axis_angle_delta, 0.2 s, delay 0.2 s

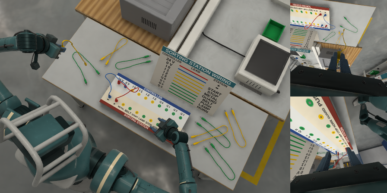R 357 -263 186, 17 62 -77, -97 26 0, 50. L 386 229 503, 44 -6 -90, 13 99 -1, 10. Base. Camera 111 -325 1511, 25 13 -96, 49 -87 1

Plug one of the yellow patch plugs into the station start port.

left position: -2.7 -4.9 0.0; rotation: -0.08 -0.35 -0.94 3.0; gripper: 0.0
base: 0.0 0.0 0.0
